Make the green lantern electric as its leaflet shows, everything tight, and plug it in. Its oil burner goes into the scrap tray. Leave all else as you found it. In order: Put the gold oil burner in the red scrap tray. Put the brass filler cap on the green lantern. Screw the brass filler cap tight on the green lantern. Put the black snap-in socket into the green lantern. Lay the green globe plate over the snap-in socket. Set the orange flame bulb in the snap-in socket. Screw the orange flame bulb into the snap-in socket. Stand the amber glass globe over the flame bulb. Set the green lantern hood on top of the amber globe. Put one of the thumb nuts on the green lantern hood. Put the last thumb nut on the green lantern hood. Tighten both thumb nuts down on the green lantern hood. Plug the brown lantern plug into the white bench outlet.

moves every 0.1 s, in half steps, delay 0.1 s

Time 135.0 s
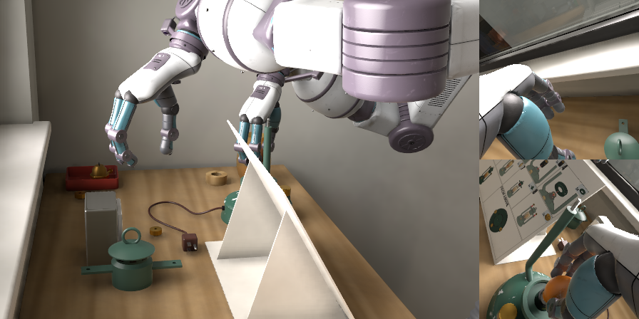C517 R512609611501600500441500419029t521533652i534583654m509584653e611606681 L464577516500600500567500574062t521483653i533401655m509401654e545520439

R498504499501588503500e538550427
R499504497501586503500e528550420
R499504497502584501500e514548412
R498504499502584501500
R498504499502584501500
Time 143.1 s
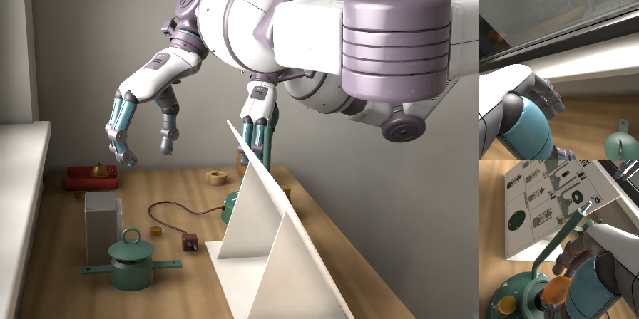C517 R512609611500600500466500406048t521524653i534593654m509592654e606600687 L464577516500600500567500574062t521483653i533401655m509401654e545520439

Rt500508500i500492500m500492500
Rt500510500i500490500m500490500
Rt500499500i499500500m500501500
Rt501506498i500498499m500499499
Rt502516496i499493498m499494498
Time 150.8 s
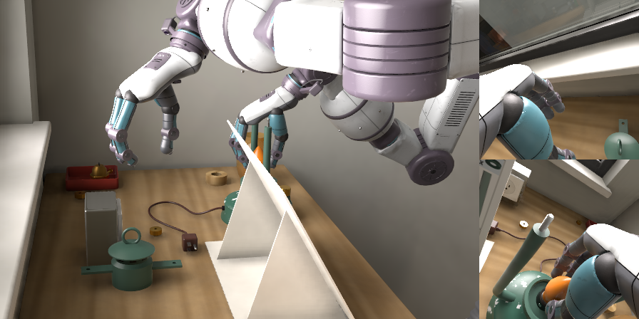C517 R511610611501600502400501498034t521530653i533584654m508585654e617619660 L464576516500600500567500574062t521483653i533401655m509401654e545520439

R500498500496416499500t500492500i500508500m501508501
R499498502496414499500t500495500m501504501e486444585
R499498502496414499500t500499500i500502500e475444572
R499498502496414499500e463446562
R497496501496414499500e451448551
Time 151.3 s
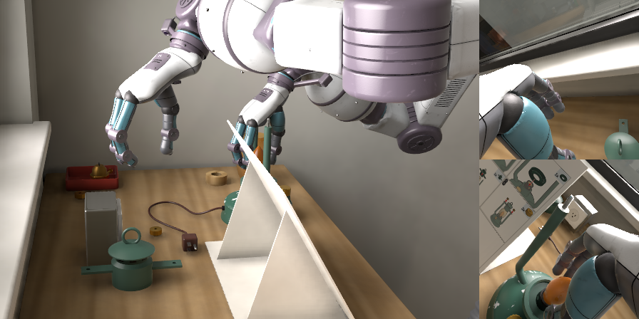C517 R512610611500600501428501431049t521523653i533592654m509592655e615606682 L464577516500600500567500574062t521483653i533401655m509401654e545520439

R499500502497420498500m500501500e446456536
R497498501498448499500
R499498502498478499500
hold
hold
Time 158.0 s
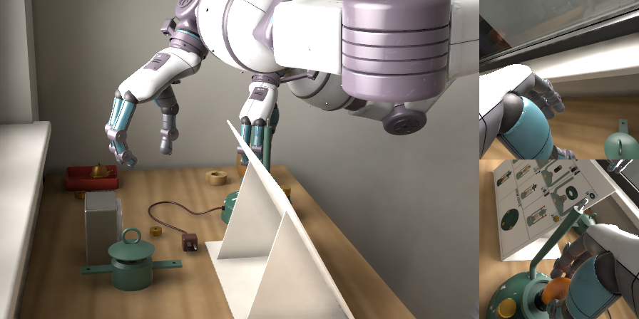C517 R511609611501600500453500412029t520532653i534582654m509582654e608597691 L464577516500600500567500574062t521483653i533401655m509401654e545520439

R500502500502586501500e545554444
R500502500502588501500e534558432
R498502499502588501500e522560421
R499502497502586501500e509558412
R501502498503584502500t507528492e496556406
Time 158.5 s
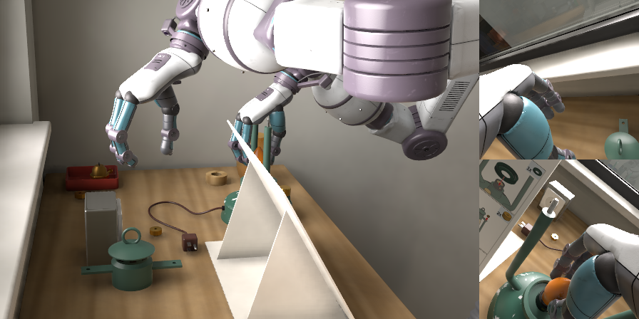C517 R511609611501600499406500467029t518532653i534581654m509581654e618610676 L464577516500600500567500574062t521483653i533401655m509401654e545520439

R501504498504584501500e487550402
R499504497503586499500e475544398
R498502499503588499500
R499504497503570499500
R499508497503538499500t508528492
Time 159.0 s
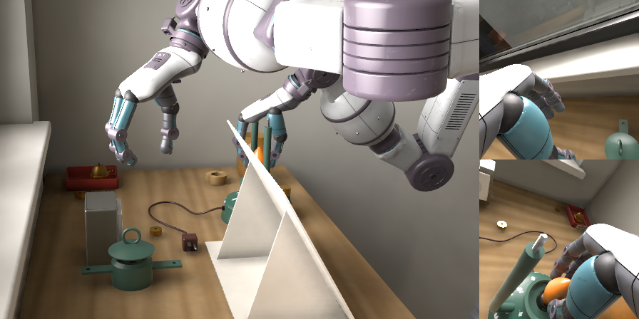C517 R512609611499600499408500539029t519532653i534581654m509581654e615622652 L464577516500600500567500574062t521483653i533401655m509401654e545520439

R498510499
R500512500
hold
R498512499
hold
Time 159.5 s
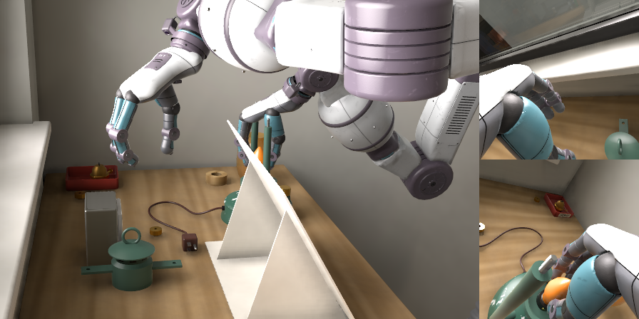C517 R512610611499600500416499554028t519532653i534581654m508581654e613624646 L464577516500600500567500574062t521483653i533401655m509401654e545520439

R498512499
Rt509528492
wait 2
R498512499499502497500t504515497i499493498m500493498
Rt499500500i500499500m500499500
Ri500501500m500501500
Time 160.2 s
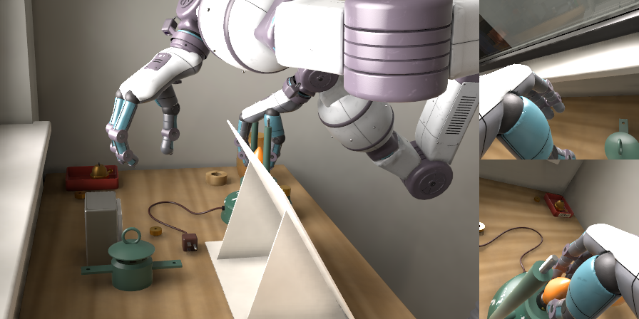C517 R512610611499600500416499554029t520532653i534581654m508581654e612624646 L464577516500600500567500574062t521483653i533401655m509401654e545520439

R498508499t501500500
R498488499t501500500i500501500m500501500
R497460501502498501500t501500500i500501500m500501500
R487436505504494505500t501496500i500506500m500505500
R472422512506490509500t502493500i500509500m500509500
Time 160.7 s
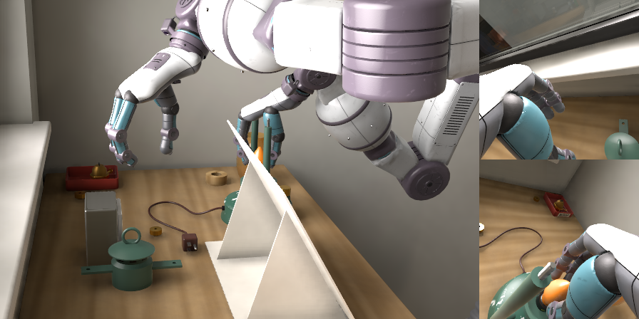C517 R511607611500600500416500554033t519529653i534583654m508583654e610624645 L464576516500600500567500574062t521483653i533401655m509401654e545520439

R451418525509482516500t502491500i499511500m500511500
R438418538510474521500t501490500i499511500m500511500
R434426554510470521500t501494500
R437436568506470519500
R445458584504468512500
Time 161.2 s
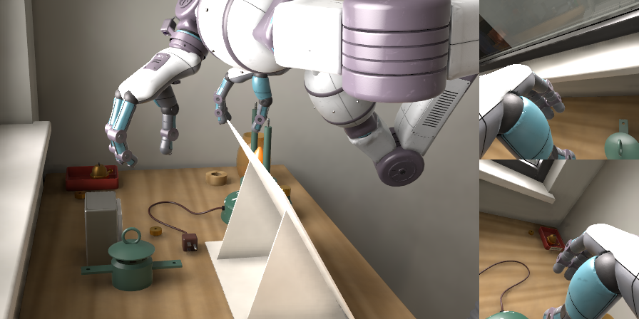C517 R499587619486599506409484538060t521518653i533598654m508598654e596617654 L464577516500600500567500574062t521483653i533401655m509401654e545520439

R458482597499468504500
R482510604497470493500
R507534604496470485500
R530548598498470482500
R548554593498468482500
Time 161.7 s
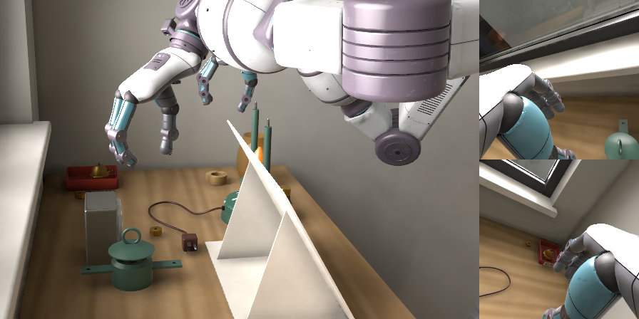C517 R491584642485599502402485512061t521517653i533599654m508599654e603610673 L464577516500600500567500574062t521483653i533401655m509401654e545520439

R561552588498466484500
R564546584499464487500
R555544572501468488500e573484531
R542544555501476491500
R525544531501486496500
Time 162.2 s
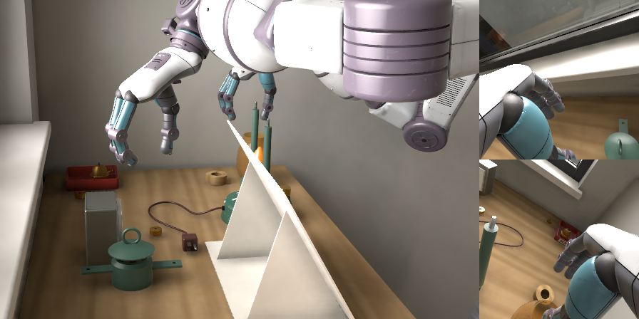C517 R505596663498600500402498483061t521517653i533599654m508599654e625604685 L464576516500600500567500574062t521483653i533401655m509401654e545520439

R511538512
R503524502
R500510500
hold
hold
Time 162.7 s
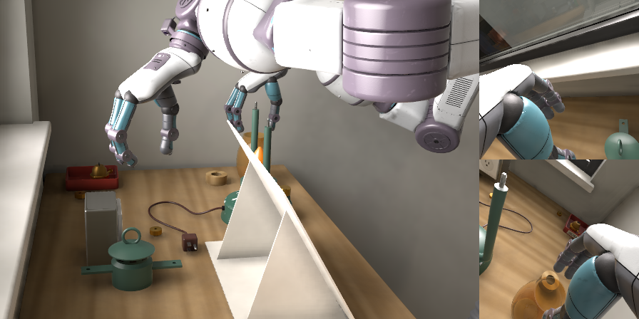C517 R509604668500600500403500477061t521517653i533599654m508599654e631605685 L464577516500600500567500574062t521483653i533401655m509401654e545520439

hold
hold
hold
R501498498
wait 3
Rt500498500i500503500m501502500
Rt500494500i500506500m501506500
Rt500491500i500509500m500509500
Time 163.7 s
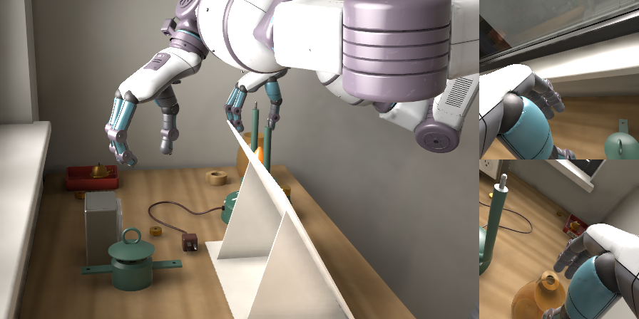C517 R509604667500600500403500477062t521517653i533599654m509599654e631605685 L464577516500600500567500574062t521483653i533401655m509401654e545520439

Rt500489500i500510500m500511500
Rt500489500i500511500m500511500
Rt500489500i500511500m500511500
Rt500489500i500511500m500511500
R500502500t500489500m500510500
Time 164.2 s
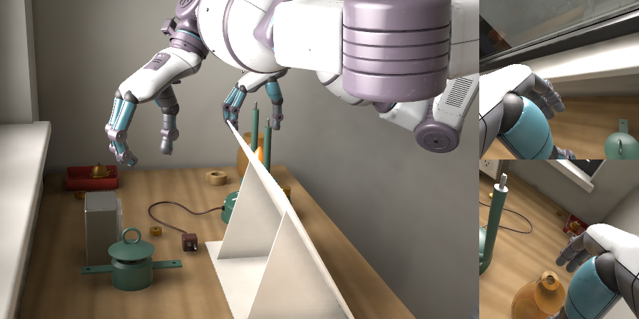C517 R509604667500600500403500477094t521501653i533615655m509615654e631605685 L464577516500600500567500574062t521483653i533401655m509401654e545520439

R500510500t500492499i500505500m500508500
R500522500i500504500
R499536497i500504500
R499546497t500499500
R499552497
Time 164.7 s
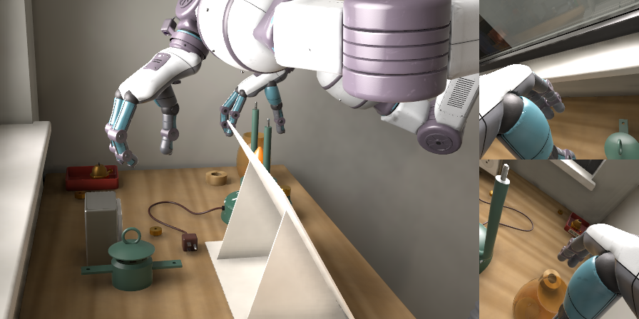C517 R509608667500600500403500477117t521490652i534627654m509627654e633606683 L464577516500600500567500574062t521483653i533401655m509401654e545520439

R501554498
R501554498
R501550498
R500542500
R500532500e508510484
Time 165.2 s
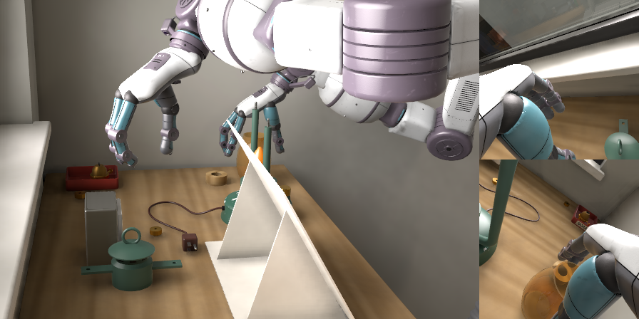C517 R509621667500600500403500477118t521489653i534627655m509627654e638609679 L464577516500600500567500574062t521483653i533401655m509401654e545520439

R500520500
R500512500
hold
R500502500
hold
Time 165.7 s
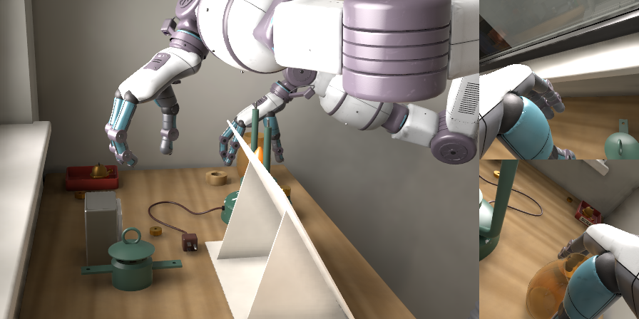C517 R509626667500600500403500477118t521489653i534627655m509627654e639610677 L464577516500600500567500574062t521483653i533401655m509401654e545520439

hold
Rt500505501i500497500m500497500
Rt500509501i500494500m500493500
Rt500511500i500492500m500490500
Rt500510500i500491500m500489500
Rt500509500i500490500m500489500
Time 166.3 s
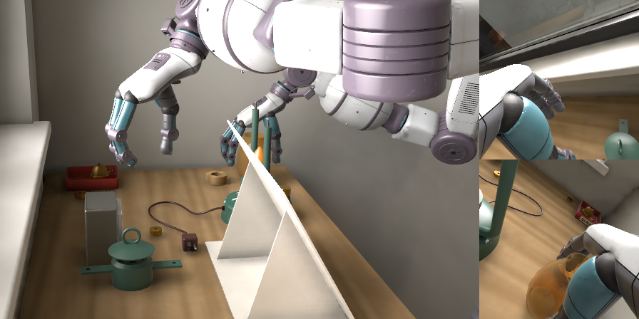C517 R509626667500600500403500477098t521500654i533619655m509618654e639610677 L464577516500600500567500574062t521483653i533401655m509401654e545520439

Rt500510500i500490500m500489500
Rt500499500i500490500m500495500
Rt500503500i500501500m500498500
Rt500516500i500497500m500494499
Rt501529499i499493500m500490499
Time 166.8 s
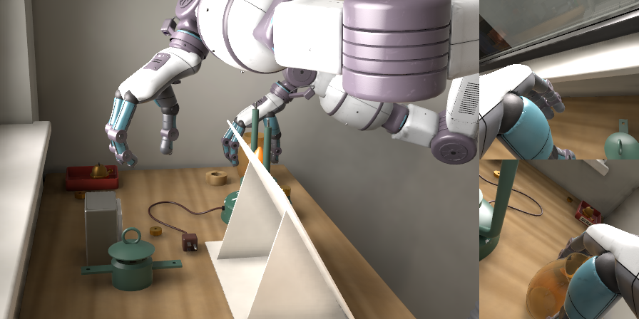C517 R509626667500600500403500477085t521504653i534610655m509609655e639610677 L464577516500600500567500574062t521483653i533401655m509401654e545520439

Rt501529498i499489500m500487498
Rt502529498i499486500m500483498
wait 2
R500492500
R500482500
R495462497
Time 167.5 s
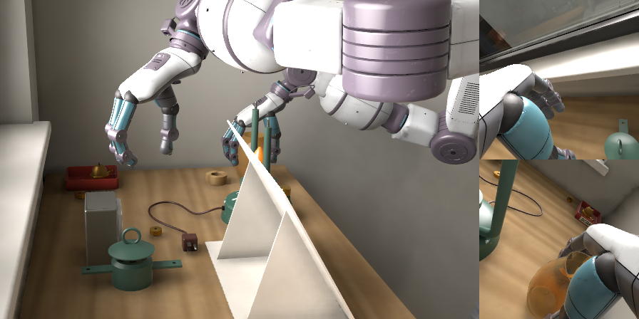C517 R509625667500600500403500477082t522507654i534609655m509610654e639610677 L464577516500600500567500574062t521483653i533401655m509401654e545520439

R490446493
R479424481499500502500
R469414467499498504500e438490516
R461408451499494504500e423490513
R458410440499490504500
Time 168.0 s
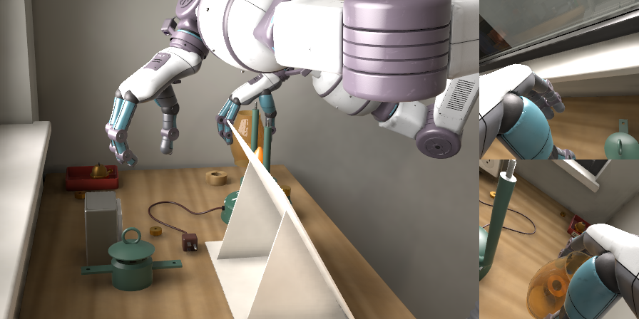C517 R504609662497600500403497476082t522507654i534609655m509609654e631608681 L464577516500600500567500574062t521483653i533401655m509401654e545520439

R460414434499488502500
R464418429498486499500
R464420425499488497500
R466422421499490497500
R474426417501492496500e396474490
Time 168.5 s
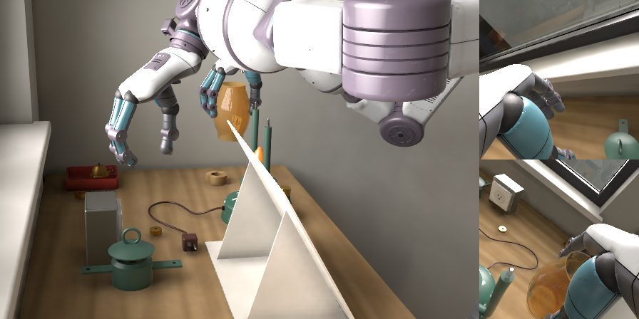C517 R494588644498600500406498466081t522507654i534609655m509609654e607602685 L464577516500600500567500574062t521483653i533401655m509401654e545520439

R485432412501494496500e400478480
R504440409501500496500e420468496
R526452409501504496500e449444533
R555472419e484450545
R575496432497504501500e516466545
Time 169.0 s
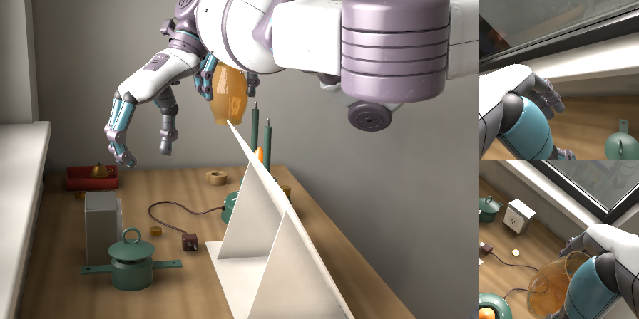C517 R495573622502600502406502465081t522507654i534609655m509609654e585592686 L463577515500600500567500574062t521483653i533401655m509401654e545520439

R581518449496504502500e540482541
R571524464e547496530
R548528479
R527530489
R507518497
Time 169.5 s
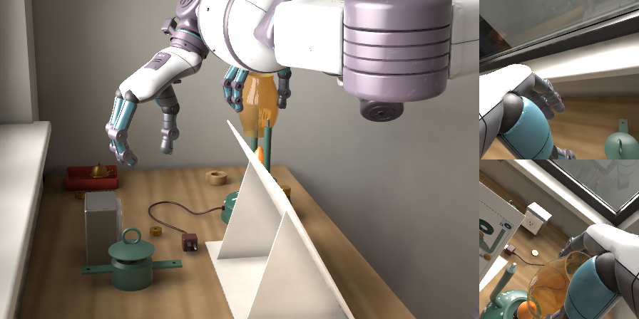C517 R511577612500600500406500467081t522507654i534609655m509609654e592588694 L464577516500600500567500574062t521483653i533401655m509401654e545520439

hold
hold
hold
R503506499
R503514499
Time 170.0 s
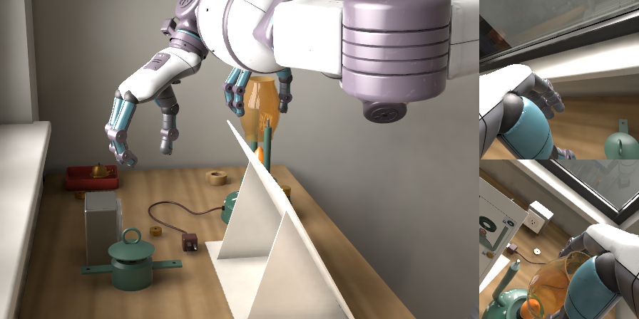C517 R511579611500600500406500467081t522507654i534609655m509609654e594589694 L464577516500600500567500574062t521483653i533401655m509401654e545520439

R503522499499500502500
R503524499
R504530501
R503534499501500503500
R501542498
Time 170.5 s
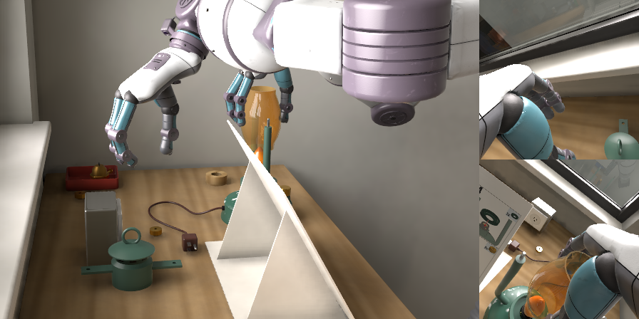C517 R512585611500600500406500467081t522507654i534609655m509609654e600591694 L464577516500600500567500574062t521483653i533401655m509401654e545520439

R501546498
R500550500
R500550500
R500550500
R502546501
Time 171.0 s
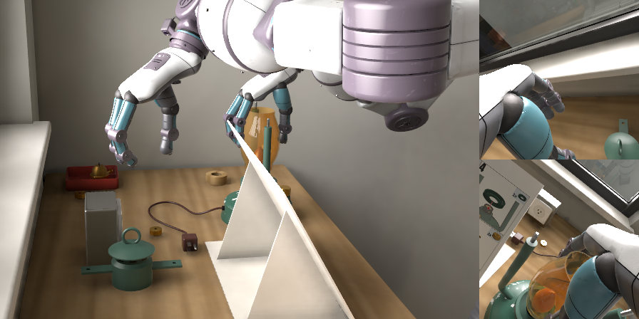C517 R512598611499600500406499467081t522507654i534609655m509609654e608594694 L464577516500600500567500574062t521483653i533401655m509401654e545520439

R502536501500500500500
R500524500
R500518500
R500516500
R500510500
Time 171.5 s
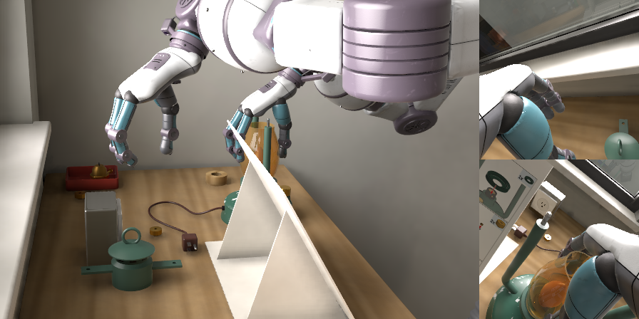C517 R512606611499600500406499467081t522507654i534609655m509609654e613596693 L464577516500600500567500574062t521483653i533401655m509401654e545520439

Rt501529498
hold
hold
Le499488502
Le497466501
Le496448502
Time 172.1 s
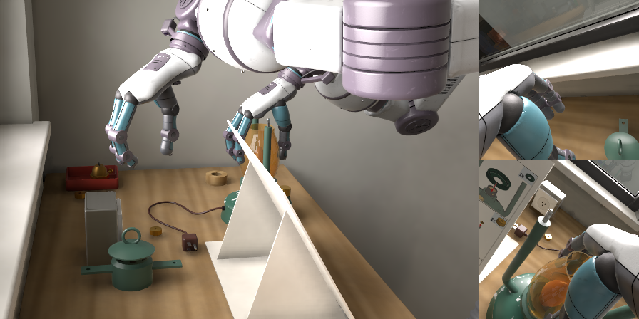C517 R512606611499600500406499467081t522507654i534609655m509609654e614596693 L464577516500600500567500574062t521483653i533401655m509401654e545520439

Le495442504
Le497440505
Le497442508
Le498458506
hold
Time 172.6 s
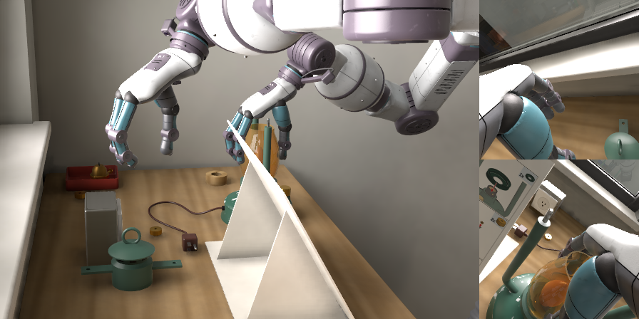C517 R512606611499600500406499467081t522507654i534609655m509609654e614596693 L464577516500600500567500574062t521483653i533401655m509401654e544506440

hold
hold
Rt501525498i498489500m500486498 L495510504500492500500
R500502500t500510500i499495500m500494500 L493522510500484500500t500504500i500496500m500496500
Rt500499500i500501500m500500501 L489538517500478500500t500508500i500493500m500492500
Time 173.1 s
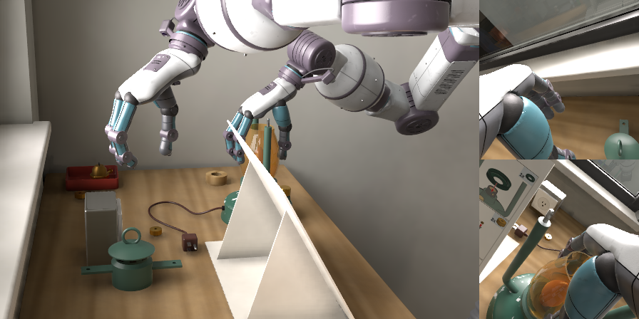C517 R512606611499600500406499467081t522507654i534609655m509609654e614596693 L463578516500600500564500577062t521483653i533401655m509401654e544504441

Rm500501500 L484546520500472500500t500510500i500490500m500490500e470528547
Ri500501500 L481556524500466500500t500511500i500489500m500489500e467534560
R500498500t500500501i500501500m500501499 L479560527498464499500t500511500i500489500m500489500e465540566
R500480500t500499500i500502500m500502500 L478560526498462499500t500511500i500490500m500489500e468544568
R500458500t500495500i500506500m500507500 L479562524497462501500t500510500i500491500m500490500e471548567
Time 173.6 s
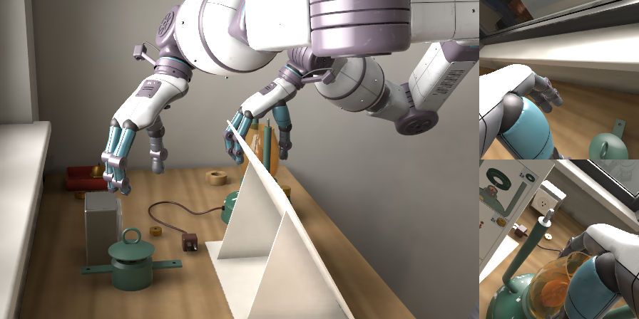C517 R512606611499600500406499467086t521504654i534611655m509612654e614596693 L459591522501600500541499591094t521499653i533385655m509385654e537512453

R499428502t500490499i500509500m500509500 L479558524499462502500e477546566
R497414501i500508500m500508500 L480562523499464502500e481548567
R484410502 L483560518499470502500e487546559
R466420501t500498500 L487556515500478500500e490540547
R435446504499496497500 L494550508500488500500e495532528
